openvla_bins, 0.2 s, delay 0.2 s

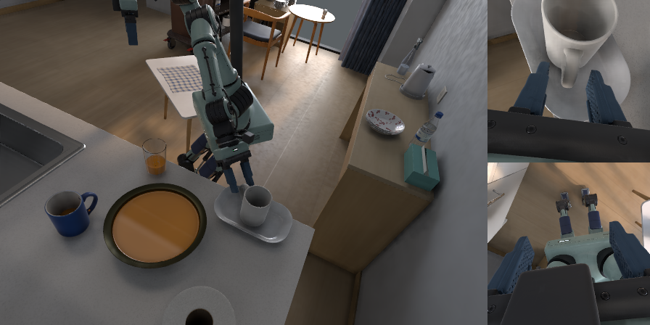R -382 -435 974, -15 70 70, -34 -70 63, 94. L -5 67 843, 30 95 12, -81 32 -50, 46. Camera 710, 15 -70 -70

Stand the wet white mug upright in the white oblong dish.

128 128 128 128 128 128 255 130 97 121 128 128 128 143
